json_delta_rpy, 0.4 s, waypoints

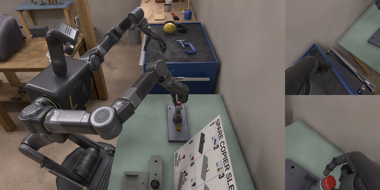R 601 102 971, 1 0 -100, 97 23 1, 7, tips -2 31 124, 32 61 125, 6 45 69, -10 42 62, -21 41 55. L 393 430 1058, 0 0 -100, -100 0 0, 96, tips 15 12 123, 21 -106 124, 4 -106 125, -13 -107 122, -28 -104 102. Base. Camera 681 -625 1617, -26 72 -64, 95 30 -6

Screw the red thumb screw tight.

{"right": {"position": {"x": -0.2, "y": -0.3, "z": 0.6}, "rotation": {"roll": 0.2, "pitch": 0.6, "yaw": 0.5}, "grip": 0.00, "thumb": {"thumb_x": 14.4, "thumb_y": 11.2, "thumb_z": -1.1}, "index": {"index_x": -7.7, "index_y": -13.0, "index_z": -3.5}, "middle": {"middle_x": 0.0, "middle_y": 0.0, "middle_z": -0.8}, "ring": {"ring_x": -0.1, "ring_y": -0.1, "ring_z": -0.3}, "little": {"little_x": 0.0, "little_y": 0.1, "little_z": -0.5}}, "left": {"position": {"x": -0.1, "y": -0.6, "z": 0.4}, "rotation": {"roll": 0.1, "pitch": -0.1, "yaw": 0.0}}, "base": {"forward": 0.1, "left": -0.5, "turn_left": -0.1}}
